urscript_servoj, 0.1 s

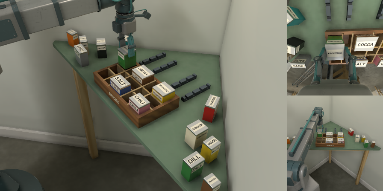R joints -35 94 91 102 0 -94 -9, 586 371 121, 0 0 -100, 70 -72 0, 49. Torso joints 630. Camera 782 -543 711, -11 74 -66, 99 14 0
servoj([-0.6056, 1.6447, 0.091, 0.102, 0.0009, -1.6429, -0.1642])
rq_move(125)
set_torso([0.630])

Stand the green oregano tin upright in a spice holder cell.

servoj([-0.6075, 1.6386, 0.090, 0.102, 0.0009, -1.6364, -0.1622])
rq_move(149)
